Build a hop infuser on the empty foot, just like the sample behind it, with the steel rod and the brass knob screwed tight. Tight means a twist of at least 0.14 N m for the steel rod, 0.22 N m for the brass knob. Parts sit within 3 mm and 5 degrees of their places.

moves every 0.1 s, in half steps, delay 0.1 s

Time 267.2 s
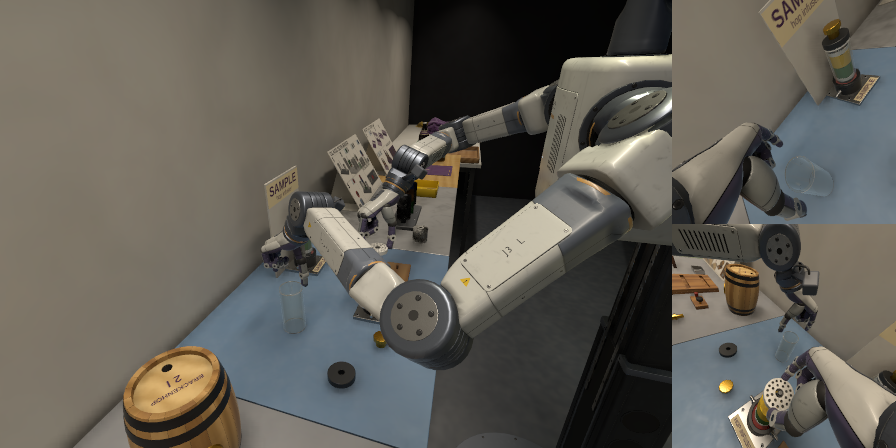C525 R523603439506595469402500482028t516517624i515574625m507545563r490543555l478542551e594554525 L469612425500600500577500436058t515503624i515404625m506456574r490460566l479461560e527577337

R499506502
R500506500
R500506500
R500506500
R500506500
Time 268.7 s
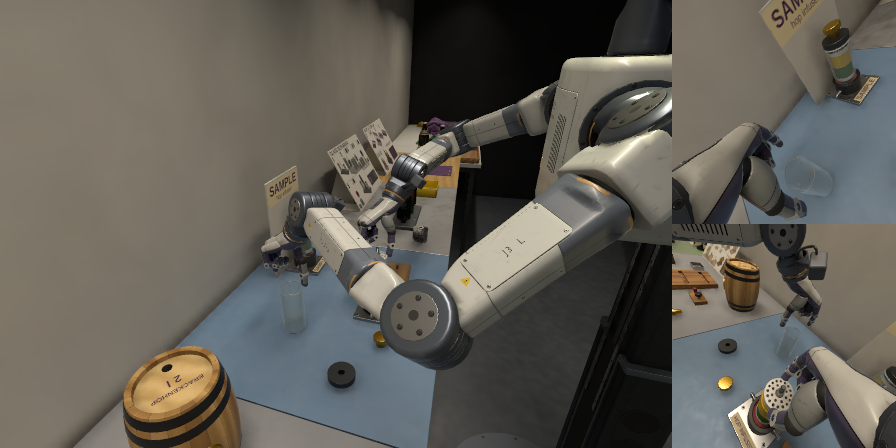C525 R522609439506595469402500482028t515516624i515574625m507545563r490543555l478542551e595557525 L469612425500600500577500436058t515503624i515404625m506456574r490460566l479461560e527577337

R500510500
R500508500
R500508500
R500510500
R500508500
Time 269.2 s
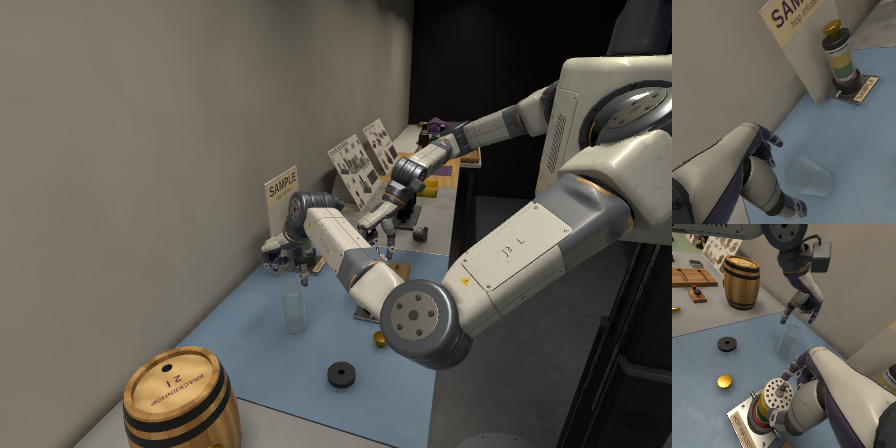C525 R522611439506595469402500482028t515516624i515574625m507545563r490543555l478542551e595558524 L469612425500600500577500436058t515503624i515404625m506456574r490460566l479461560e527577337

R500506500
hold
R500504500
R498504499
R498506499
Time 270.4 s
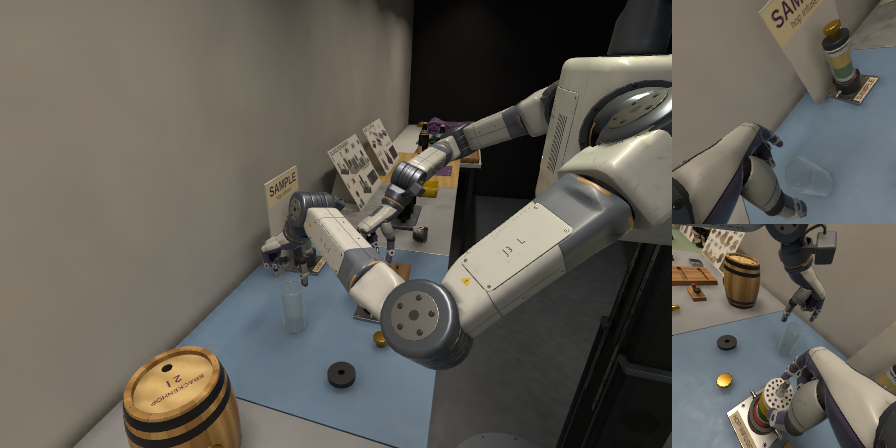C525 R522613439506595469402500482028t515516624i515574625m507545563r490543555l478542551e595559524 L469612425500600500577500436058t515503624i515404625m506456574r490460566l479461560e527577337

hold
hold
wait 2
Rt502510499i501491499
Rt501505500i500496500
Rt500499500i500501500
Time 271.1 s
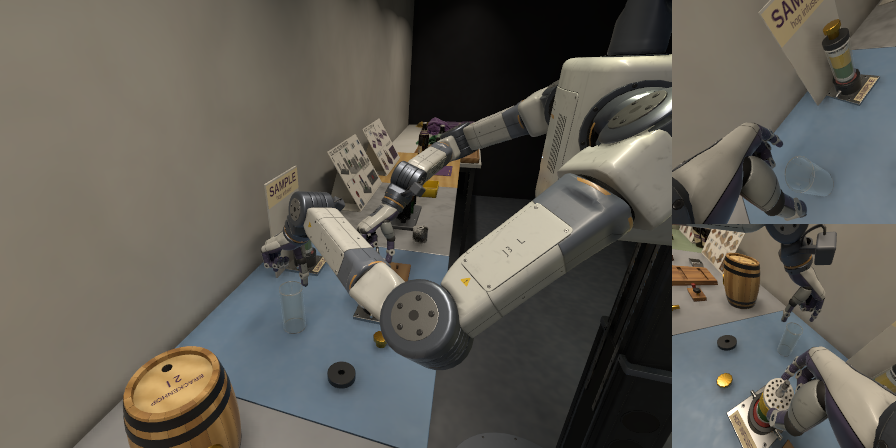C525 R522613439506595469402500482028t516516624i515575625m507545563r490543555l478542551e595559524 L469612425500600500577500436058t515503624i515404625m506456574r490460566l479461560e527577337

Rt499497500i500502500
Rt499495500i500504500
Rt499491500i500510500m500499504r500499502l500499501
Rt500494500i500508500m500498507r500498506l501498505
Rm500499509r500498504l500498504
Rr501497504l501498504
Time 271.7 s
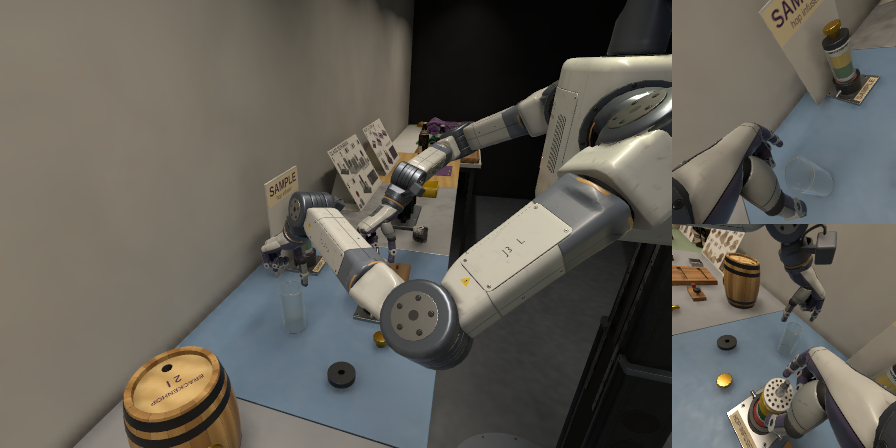C525 R522613439506595469402500482041t515508625i515585626m507543568r490542559l478540554e595559524 L469612425500600500577500436058t515503624i515404625m506456574r490460566l479461560e527577337

Rm500501504r501498504l501499504
Rt500501500m500500502l501500504
R498500509m500500502r500500502
R495498522r499500502
R491498535l500500501
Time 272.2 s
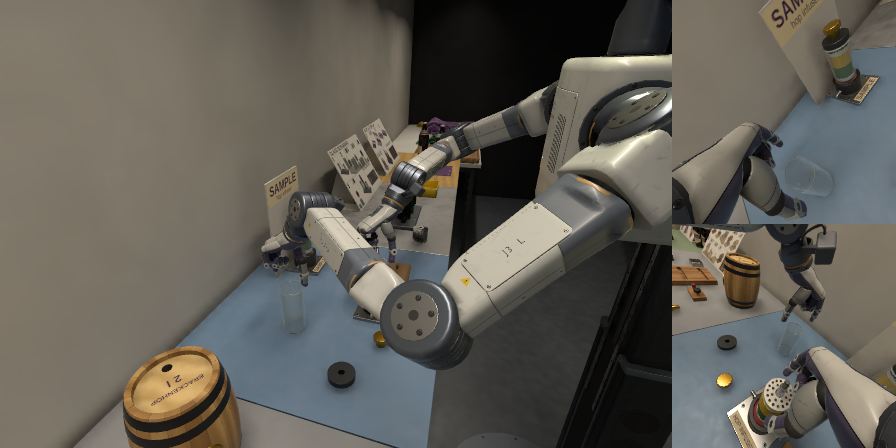C525 R522613440506595469402500482041t515508625i515585626m506543574r491539564l479539559e596558524 L469612425500600500577500436058t515503624i515404625m506456574r490460566l479461560e527577337

R489496543r500501501
R494496550502498501500r500501501
R501498554502496501500
R511502554504490501500
R519502555504486501500
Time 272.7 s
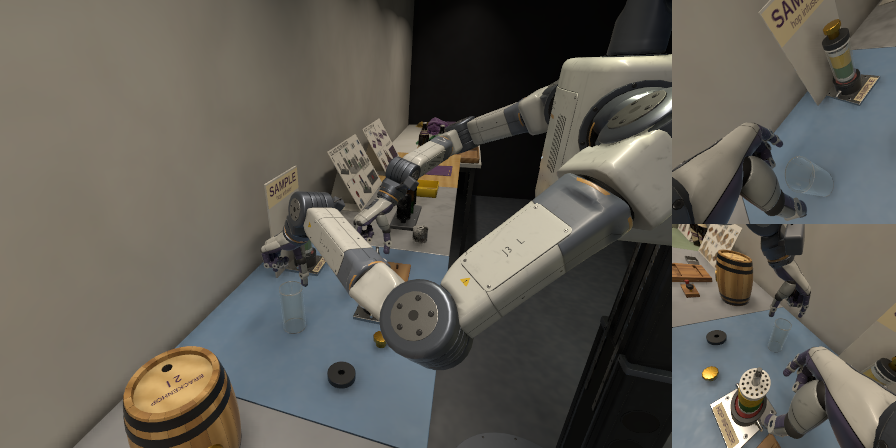C525 R521612452506595470402500480041t515508625i515585626m506543574r490540566l479539560e602553529 L469612425500600500577500436058t515503624i515404625m506456574r490460566l479461560e527577337

R523502554506484502500
R523504554506484502500
R524506555506484502500
R526508553506484502500e531472516
R528512553507484501500
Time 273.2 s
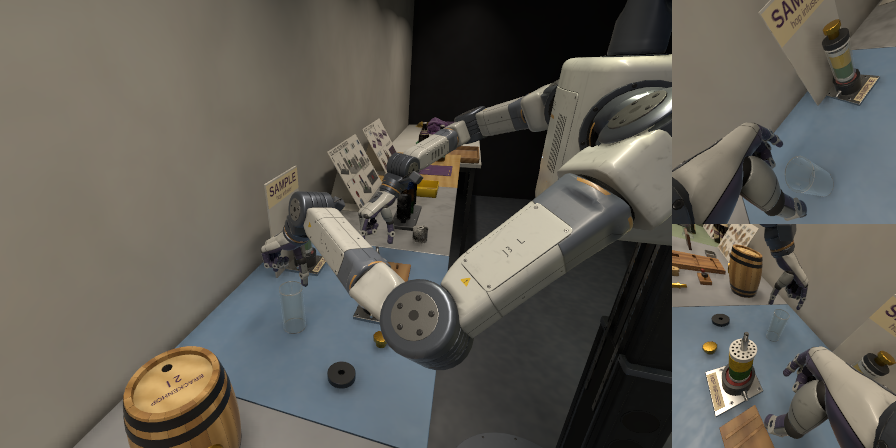C525 R526614466507597476406499466041t515508625i515585626m506543574r490540566l479539560e611546534 L469612425500600500577500436058t515503624i515404625m506456574r490460566l479461560e527577337

R527514552507484501500
R527516552506484502500
R525516550506484502500
R523516544504486501500
R518514534504490501500
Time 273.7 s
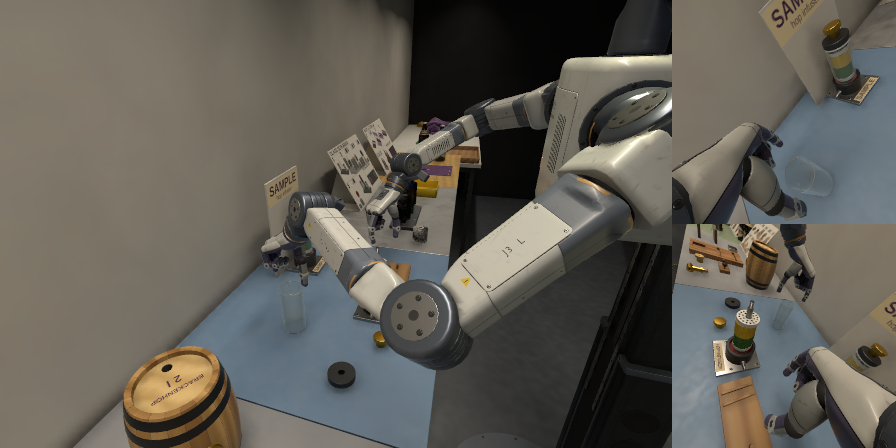C525 R533617480508598483412500453041t515508625i515585626m506543574r490540566l479539560e619543537 L469612425500600500577500436058t515503624i515404625m506456574r490460566l479461560e527577337

R512508520502494501500
hold
hold
hold
Li501499500m500500502
Lt500503500i503496500m499498516
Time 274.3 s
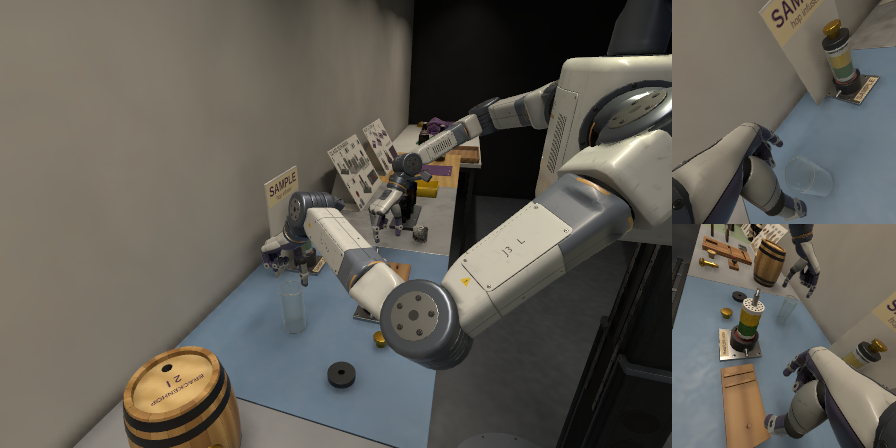C525 R535619484508598484414499450041t515508625i515585626m506543574r490540566l479539560e621543537 L469612425500600500577500436058t515503624i515404625m506456574r490460566l479461560e527577337

Lt500506500i506493500m498482538
Lt501508499i507493499m499451546
Lt501506499i506495499m501442532
Lm502460512
Lm501480501
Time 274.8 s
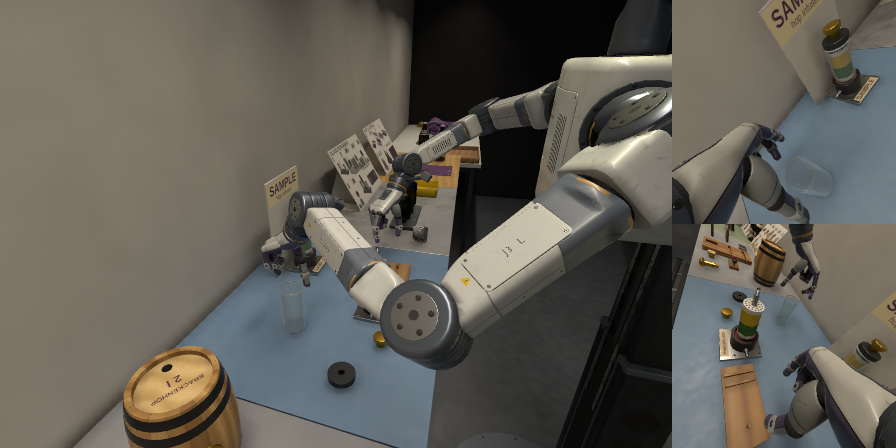C525 R535619484508598484414499450041t515508625i515585626m506543574r490540566l479539560e621543537 L469612425500600500577500436096t515511623i523395624m505406626r490460566l479461560e527577337

hold
Lt500498501i500502501m500498500
L500504500
L500510500i500504501
L500518500t500495501i500505501m500504500
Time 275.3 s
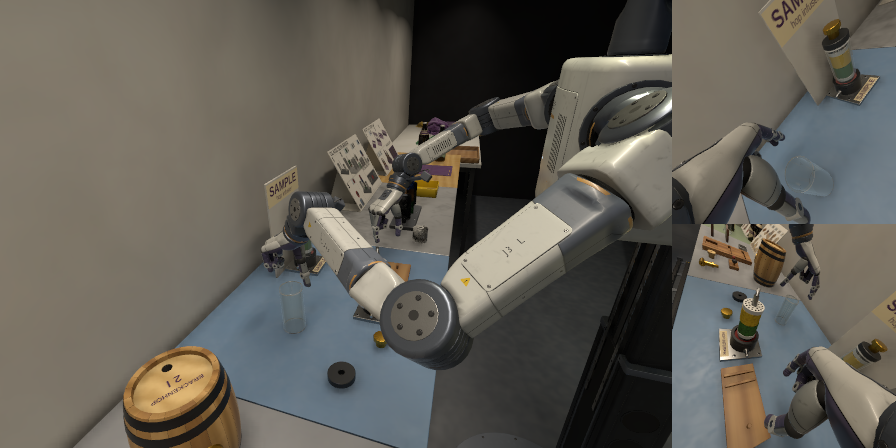C525 R535619484508598484414499450041t515508625i515585626m506543574r490540566l479539560e621543537 L469612425500600500577500436096t515510624i524397625m506396626r490460566l479461560e527577337

L500522500t500494501i500505500m500507500
L500524500i500504499m500504500
L501524498i500503498m500504500
L501524498m500504500
L501524498t500497500i500500499m500504500
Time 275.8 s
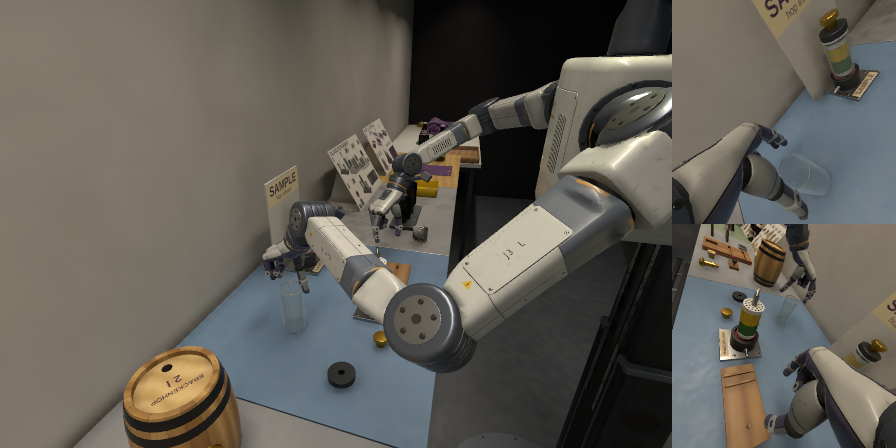C525 R535619484508598484414499450041t515508625i515585626m506543574r490540566l479539560e621543537 L469618425500600500577500436084t516504625i523408626m506402626r490460566l479461560e529579337

L498524499t499494499i500501500m500505500
L498524499t499503499m500501500
L499522502t500498501i500505500m500504500r500500498l500500499
L499520502t500499500i500499500m501500500r501500500l501500500
L499512502t500494500i500501500m500502500r500500499
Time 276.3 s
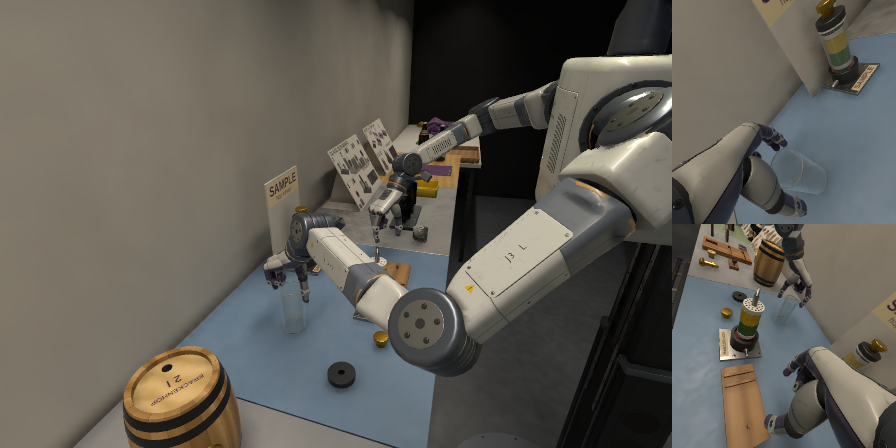C525 R535619484508598484414499450041t515508625i515585626m506543574r490540566l479539560e621543537 L469624425500600500577500436077t515501625i523411626m506408626r490460565l478461559e530581338

L500506500t500491500i500502500m500503500r500499498l500499498
Lt500491500i500504500m500504499r500500497l500500497
Lt500503500i500499500m500500499r500500501l500500501
Lt500504499m500499500l500500502
Ll500500502
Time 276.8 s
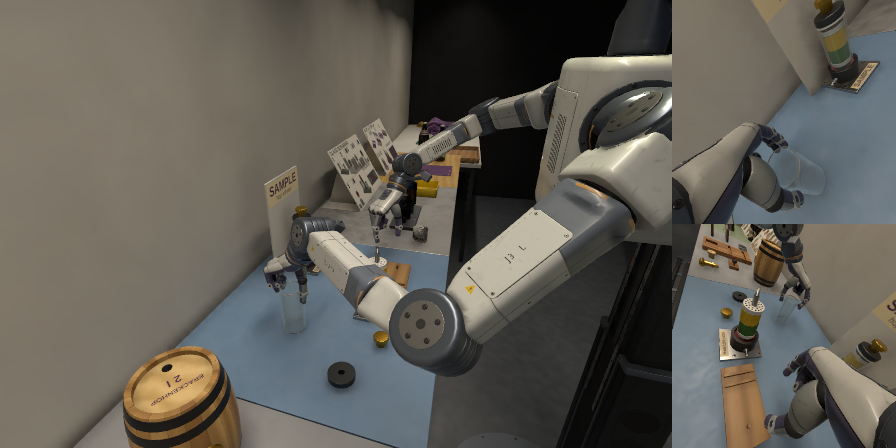C525 R535619484508598484414499450041t515508625i515585626m506543574r490540566l479539560e621543537 L469625425500600500577500436069t515495625i523411626m506410625r490460564l479461558e530581338

hold
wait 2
Lt500491500i500507500m500508500
Lt500487500i500511500m500512500
Li500511500m500512500
Lt500498500i500501500m500501500
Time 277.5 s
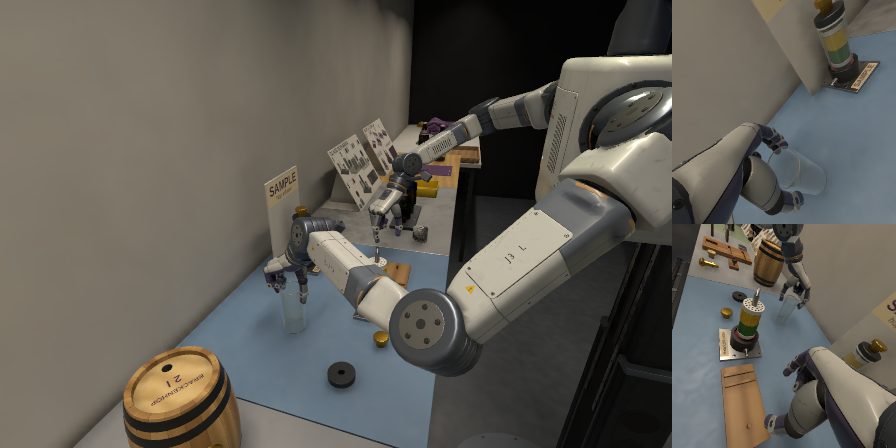C525 R535619484508598484414499450041t515508625i515585626m506543574r490540566l479539560e621543537 L469625425500600500577500436055t515488624i523418626m506418625r490460566l479461559e530581338

Lt500493500i500501500m500501500r500500499l500500499
Lt501487499i500503500m500504499r500500497l501500497
Lt501486498i500505499m500506498
Lt501486498i499508499m500509498r500500497l501499497
Li499509499m500510498r500500497l500500498
Ll500500498
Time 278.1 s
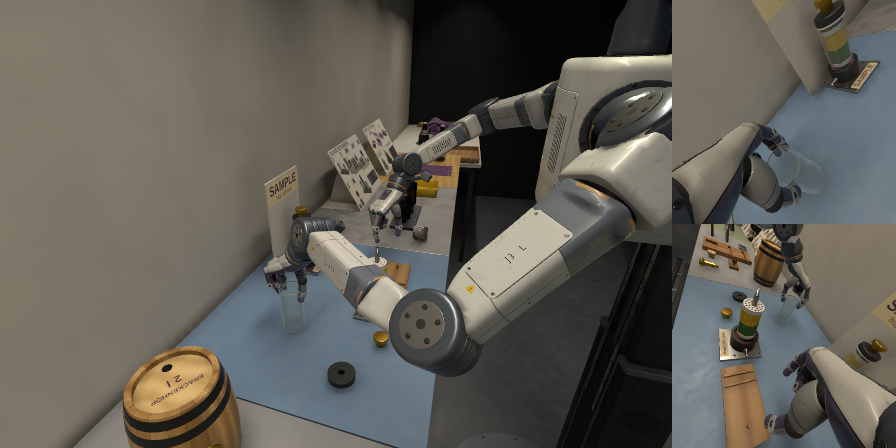C525 R535619484508598484414499450041t515508625i515585626m506543574r490540566l479539560e621543537 L469625425500600500577500436051t515485624i524419625m506419625r490460562l479460556e530581338

Lm500509499r500500497l500500498
Lt500485498m500508499l500499498
Lr500499497l500499498
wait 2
L502492501r500499499l500499499
L502484501
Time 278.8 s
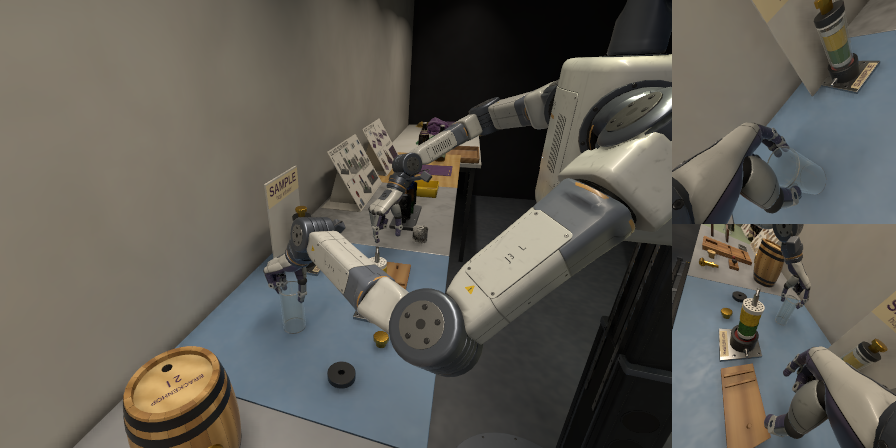C525 R535619484508598484414499450041t515508625i515585626m506543574r490540566l479539560e621543537 L469625425500600500577500436051t515486624i524419625m506420625r490459558l479460552e530581338

L502474501
L502470501t501485498r499499499l500499499
L503462500
L504458501
L506454502
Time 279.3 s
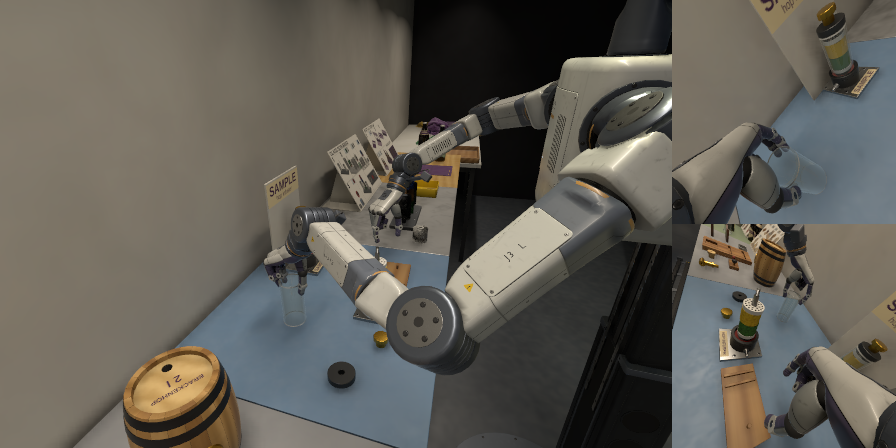C525 R535619484508598484414499450041t515508625i515585626m506543574r490540566l479539560e621543537 L470618425500600500577500436051t515486624i524419625m506420625r490458556l478458551e529579337

L508452506498502499500
L510450506497504500500
L515448505
L520450504500504500500
R500500500 L525450505
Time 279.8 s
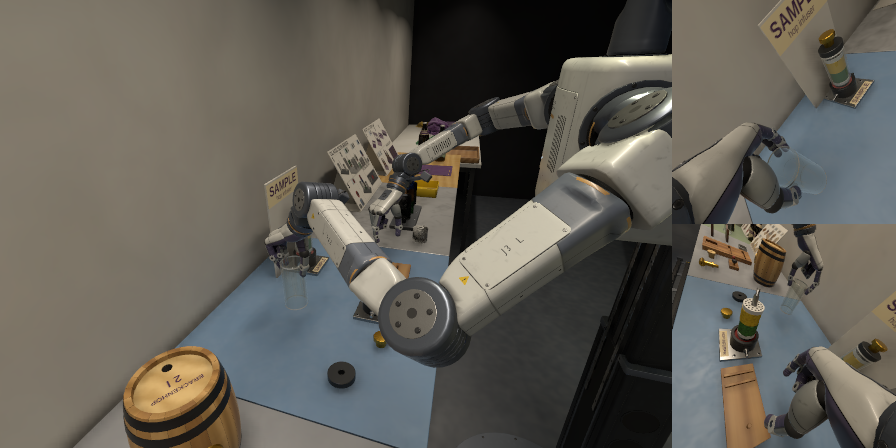C525 R535619484508598484414499450041t515508625i515585626m506543574r490540566l479539560e621543537 L472605426500600499576500435051t515486624i524419625m506420625r490458556l478458551e526575338

L526452506500502500500
L530454507500502500500
L535456509500504500500e490486499
L538456508
L536460507498504499500
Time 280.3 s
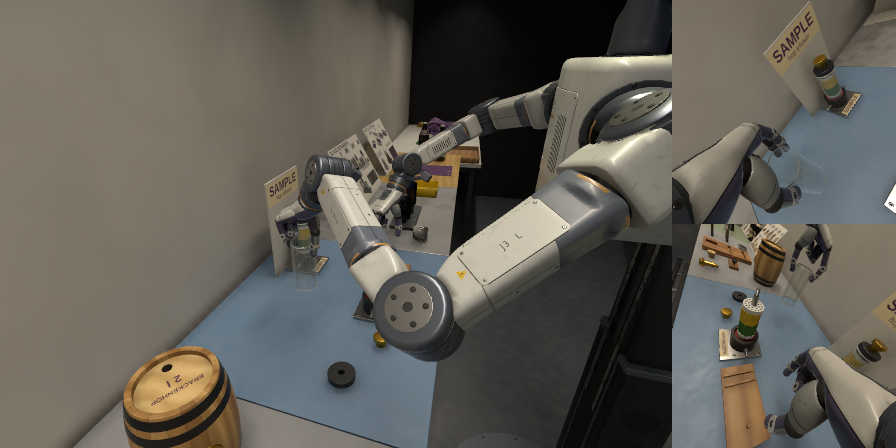C525 R535619484508598484414499450041t515508625i515585626m506543574r490540566l479539560e621543537 L480593428499600500574500432051t515486624i524419625m506420625r490458556l478458551e524572338

L537462506
L535466506500504500500
L535470509500504500500
L536470510500504500500
L539470510498504499500
